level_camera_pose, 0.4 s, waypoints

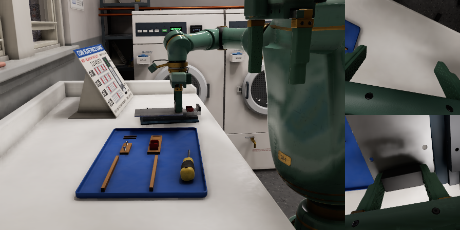R 15 275 1186, 1 100 -1, -8 1 100, 55. L 150 69 531, 0 100 0, 25 0 -97, 110. Base. Camera 355, 0 25 97, 100 2 0
R504569546501600499492501600055 L538517383500600500525500403110 B500500500

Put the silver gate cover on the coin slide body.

R506569569500600499492501600045
